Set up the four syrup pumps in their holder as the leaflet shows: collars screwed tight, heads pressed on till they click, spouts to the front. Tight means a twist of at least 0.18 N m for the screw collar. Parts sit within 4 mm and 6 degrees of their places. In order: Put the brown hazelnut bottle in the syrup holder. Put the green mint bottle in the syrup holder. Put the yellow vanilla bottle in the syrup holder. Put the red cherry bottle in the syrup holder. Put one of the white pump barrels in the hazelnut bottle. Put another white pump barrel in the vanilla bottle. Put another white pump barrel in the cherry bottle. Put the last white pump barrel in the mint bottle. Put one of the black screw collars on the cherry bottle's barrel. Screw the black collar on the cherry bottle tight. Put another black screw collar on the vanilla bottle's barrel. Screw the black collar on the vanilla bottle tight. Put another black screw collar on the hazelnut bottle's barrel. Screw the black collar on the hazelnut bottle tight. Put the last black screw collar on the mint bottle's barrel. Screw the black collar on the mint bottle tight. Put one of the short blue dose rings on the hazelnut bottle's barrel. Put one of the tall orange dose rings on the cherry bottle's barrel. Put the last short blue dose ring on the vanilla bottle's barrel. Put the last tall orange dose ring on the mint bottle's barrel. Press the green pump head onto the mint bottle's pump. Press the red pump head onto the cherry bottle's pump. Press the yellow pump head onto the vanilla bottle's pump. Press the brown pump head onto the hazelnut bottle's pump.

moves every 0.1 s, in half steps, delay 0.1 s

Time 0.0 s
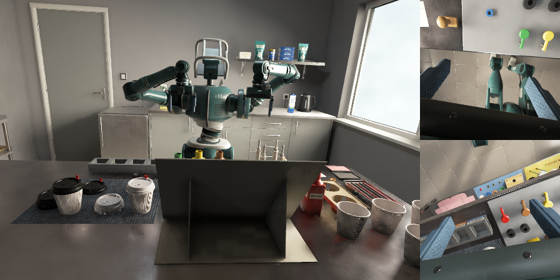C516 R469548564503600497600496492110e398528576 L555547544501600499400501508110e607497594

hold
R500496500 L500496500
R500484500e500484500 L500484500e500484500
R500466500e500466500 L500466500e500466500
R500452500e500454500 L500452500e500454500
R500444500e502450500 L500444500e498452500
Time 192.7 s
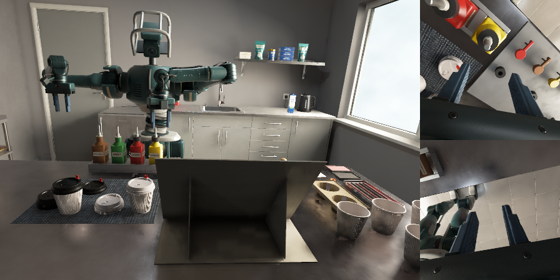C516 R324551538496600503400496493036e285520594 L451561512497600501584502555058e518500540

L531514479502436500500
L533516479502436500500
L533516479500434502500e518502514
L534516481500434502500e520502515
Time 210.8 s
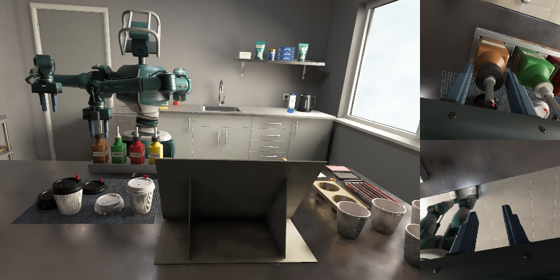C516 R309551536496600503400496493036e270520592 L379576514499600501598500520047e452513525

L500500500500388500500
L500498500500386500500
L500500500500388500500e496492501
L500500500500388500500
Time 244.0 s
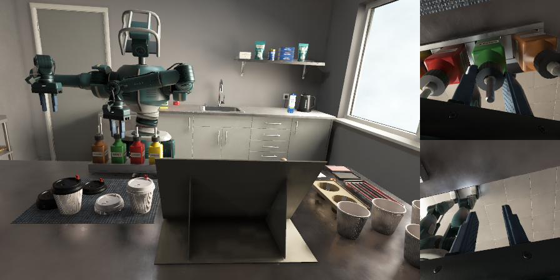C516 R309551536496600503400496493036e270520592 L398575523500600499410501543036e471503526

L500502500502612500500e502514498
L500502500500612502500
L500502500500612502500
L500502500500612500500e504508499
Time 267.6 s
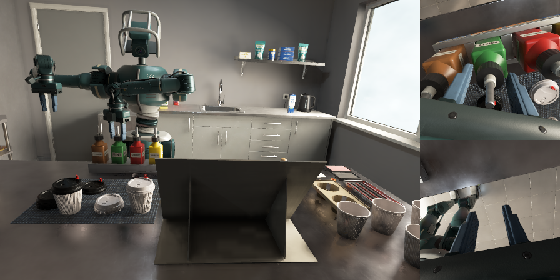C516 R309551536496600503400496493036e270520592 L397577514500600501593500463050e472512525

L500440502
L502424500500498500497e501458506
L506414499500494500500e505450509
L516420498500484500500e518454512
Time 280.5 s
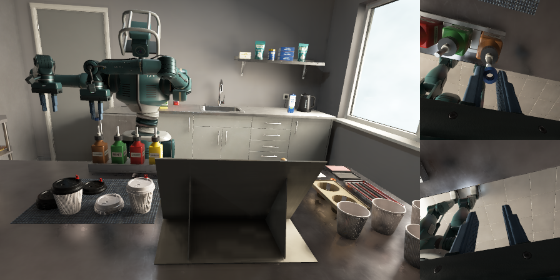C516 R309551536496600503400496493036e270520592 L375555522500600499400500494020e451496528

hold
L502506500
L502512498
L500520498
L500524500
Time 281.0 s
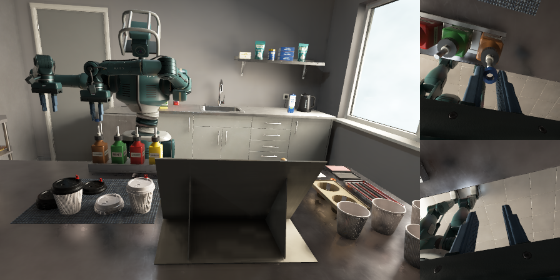C516 R309551536496600503400496493036e270520592 L375557521500600499400500494020e451497528

L500522502e498506498
L502518500e500500500
L500516500
L500518500
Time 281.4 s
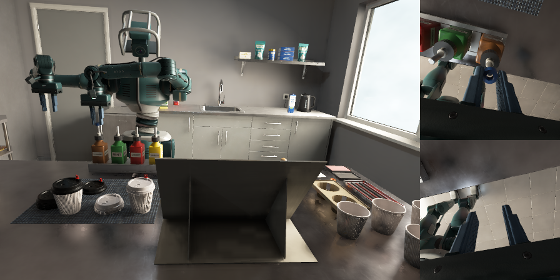C516 R309551536496600503400496493036e270520592 L375561521501600499400500494020e451498527

L500522500
L500526500
L500528500
L500528500
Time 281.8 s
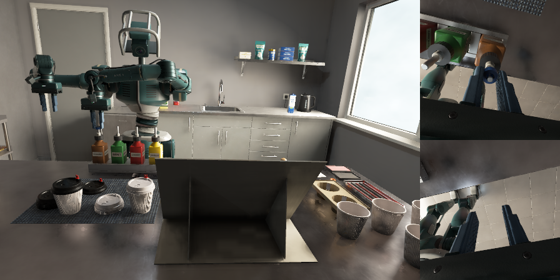C516 R309551536496600503400496493036e270520592 L375566521500600499400500494020e451500527

L500522500
L500514500
hold
hold
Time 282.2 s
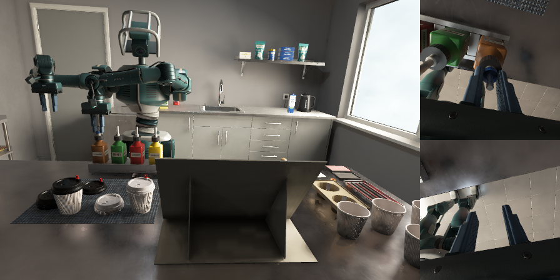C516 R309551536496600503400496493036e270520592 L375570521500600499400500494020e451503526

L500502498500500500518
hold
hold
hold
L500498502
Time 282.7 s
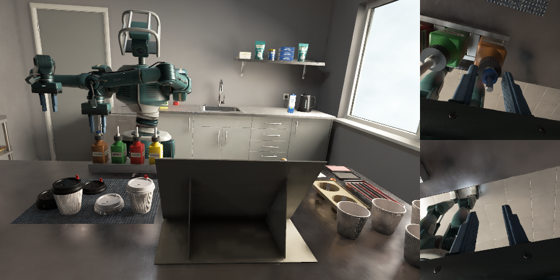C516 R309551536496600503400496493036e270520592 L375570521500600499400500494036e451503526

L500488500
L500474500
L500452500
L502436500500498500506
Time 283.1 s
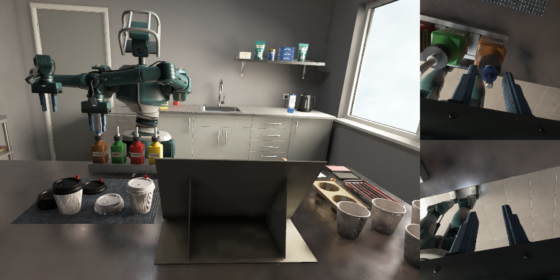C516 R309551536496600503400496493036e270520592 L375568521500600499400500494038e451502527

L510422499500496500500e512458510
L522422497502494500500e522456511
L544438496502492500500
L568458494500490500500
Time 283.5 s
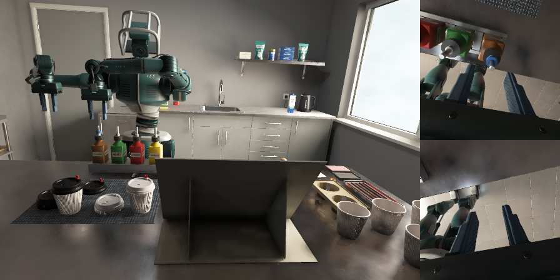C516 R309551536496600503400496493036e270520592 L377553521500600499400500491044e453494528

L590480491500490500500
L603492489500490500500
L610500490500488498500
L610500490500488498500e600498520
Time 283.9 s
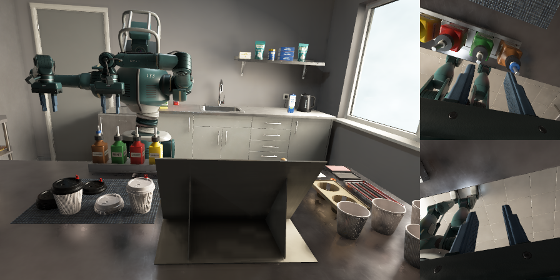C516 R309551536496600503400496493036e270520592 L391547519500600499401500485044e470492529

L610500490502490500500e599498528
L610498490502490500500
L610502490502490500500
L610504490500490498500
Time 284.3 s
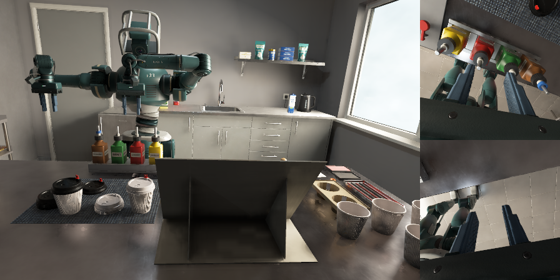C516 R309551536496600503400496493036e270520592 L417547517500600499403500476044e491492535

L606518491500488498500
L598530490500488498500
L589550489502490500500e565530541
L583564490500490500500
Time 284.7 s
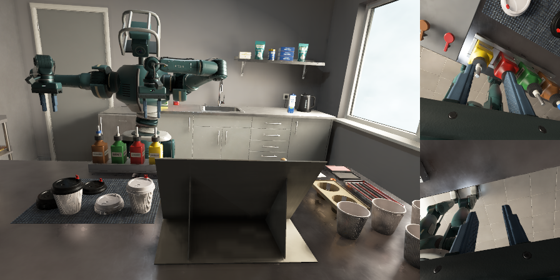C516 R309551536496600503400496493036e270520592 L436549515500600499405500469044e509497543

L578576493500490498500
L574580495500488498500
L570578496500490500500
L564572495500490500500
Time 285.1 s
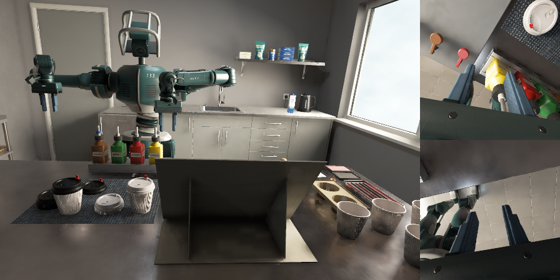C516 R309551536496600503400496493036e270520592 L453563513501600499407500463044e520505551

L550556497
L534538497500496500500
L518520497
L506506499500498498500
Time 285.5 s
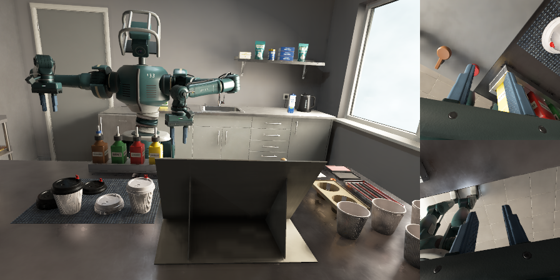C516 R309551536496600503400496493036e270520592 L465577512500600500410500457044e525511557

Le500492500
hold
hold
hold
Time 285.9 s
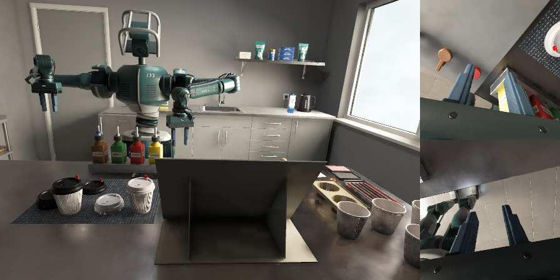C516 R309551536496600503400496493036e270520592 L466578512501600500410501456044e525511557

B500502500
B500506500
B500510500
B500514500
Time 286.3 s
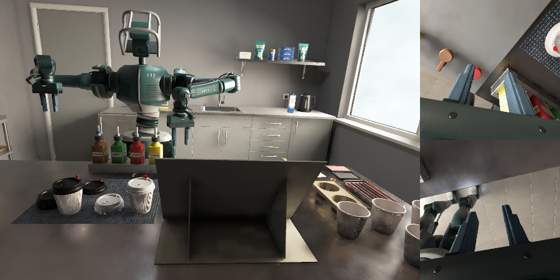C516 R310551536496600503400496493036e271520592 L467578512501600500410501456044e526511557

B500517500
B500521500
B500525500
B500528500
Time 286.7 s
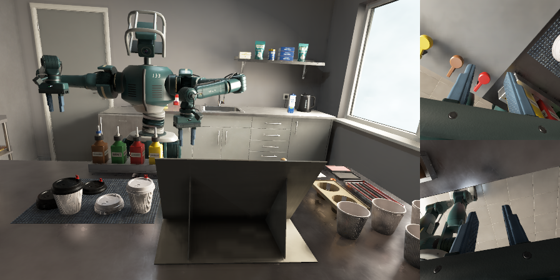C516 R317551537496600503400496493036e278520593 L473578512501600500410501456044e533511557

B500531500
B500533500
B500535500
B500537500
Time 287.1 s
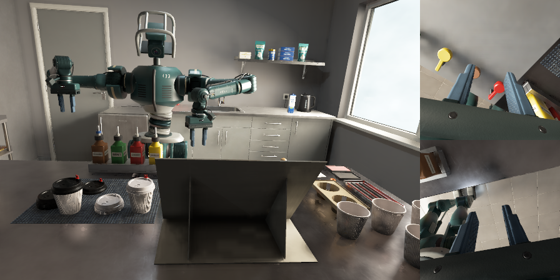C516 R329551537496600503400496493036e291520593 L486578513501600500410501456044e546511558

B500539500
B500539500
B499540500
B499540500
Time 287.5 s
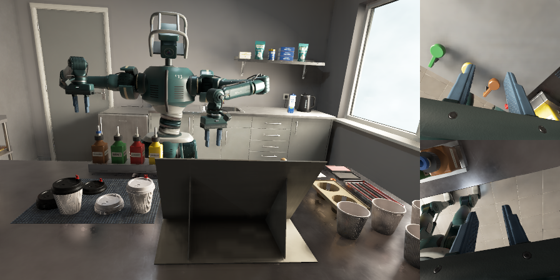C516 R348551538496600503400496493036e306520594 L504578514501600500410501456044e561511559

B500540500
B500539500
B500538500
B500537500
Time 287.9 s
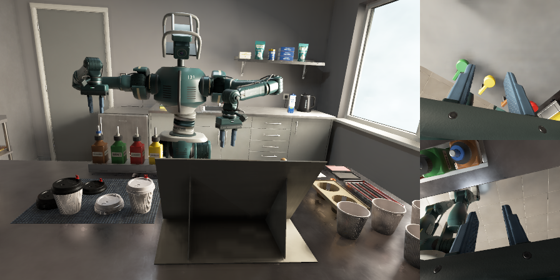C516 R364551540496600503400496493036e323520595 L521578515501600500410501456044e578511560

B500535500
B500533500
B500530500
B500527500
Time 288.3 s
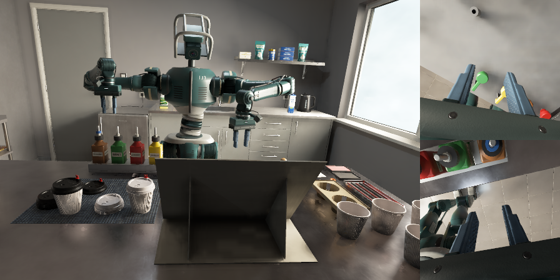C516 R378551540496600503400496493036e338520596 L535578516501600500410501456044e593511561

B500524500
B500520500
B500517500
B500513500
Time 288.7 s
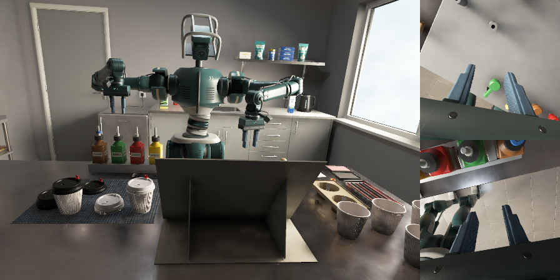C516 R388551541496600503400496493036e348520597 L545578517501600500410501456044e603511562

B500509500
hold
L498500498500500500500
hold
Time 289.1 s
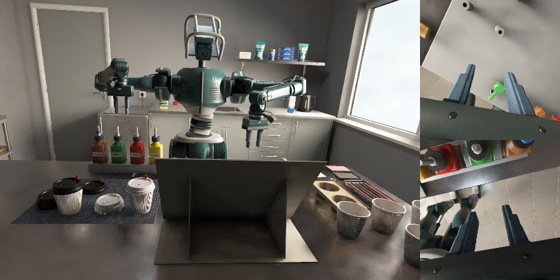C516 R391551541496600503400496493036e352520597 L548578517501600500410501456044e607511562

hold
hold
L518500499500498500500
L540502498500496500500
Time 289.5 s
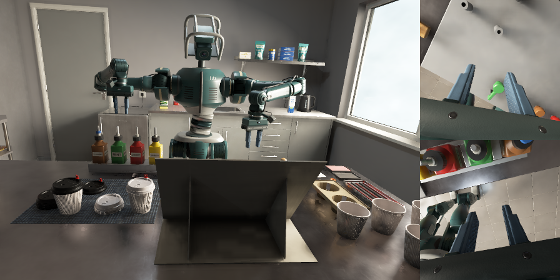C516 R391551541496600503400496493036e352520597 L548578517501600500410501456044e607511562

L566504496500492500500
L586504495500490500500
L602504493500488500500
L610502494500488500500
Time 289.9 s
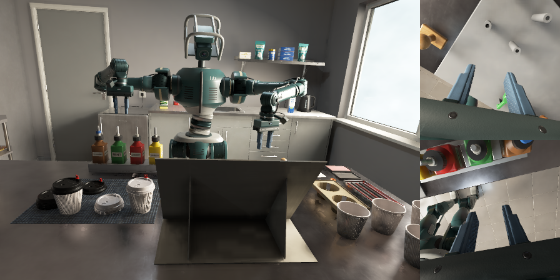C516 R391551541496600503400496493036e352520597 L560579516501600500412501452044e612513569

L614502493500486500500e521504547
L616502493500486500500e519504544
L614502491500488498500e513506534
L612504494500488498500e510506529
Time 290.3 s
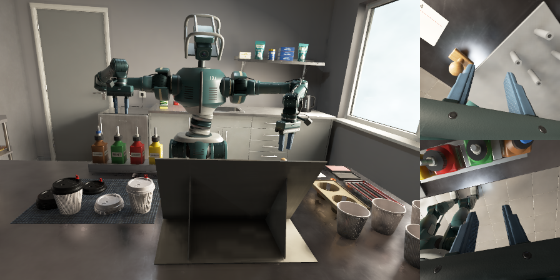C516 R391551541496600503400496493036e352520597 L583579514500600500417500444044e617514580

L610506492500488500500e507506519
L610508490500486500500e503504510
L608520490500486498500e500506498
L604534493500486498500e497506494
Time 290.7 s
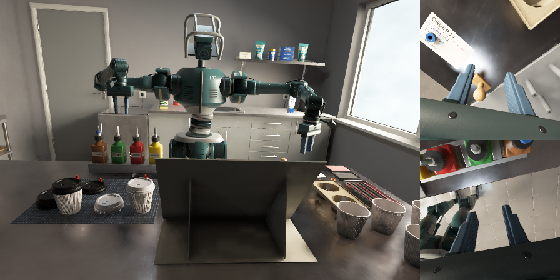C516 R391551541496600503400496493036e352520597 L606580512500600500423500437044e618515584

L598548494500488498500
L596556494500488498500
L590560493500488498500
L582554494500488500500
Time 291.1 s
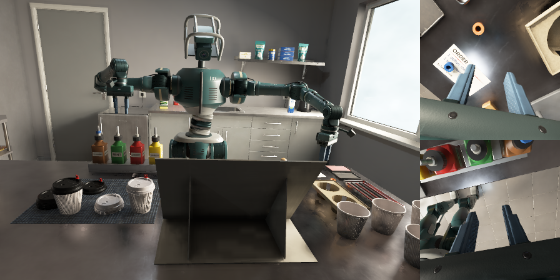C516 R391551541496600503400496493036e352520597 L629591511501600500430501429044e617518580

L564542495500492500500
L544530496500494498500
L522516497
hold
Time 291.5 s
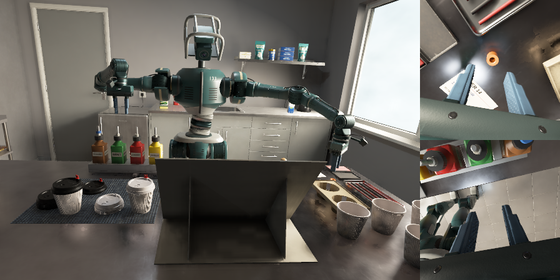C516 R391551541496600503400496493036e352520597 L641599509501600501434501425044e614523573

hold
hold
L498510498
L497524496
L495540497
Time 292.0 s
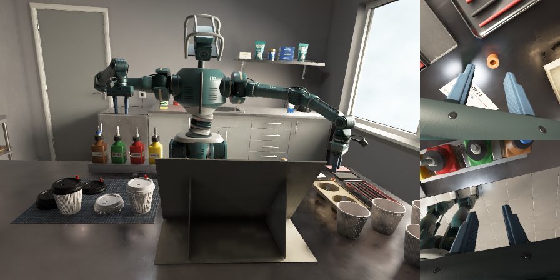C516 R391551541496600503400496493036e352520597 L641600509501600500434501425044e613523572

L495550497498500500500
L497552496
L499546496
L497534496
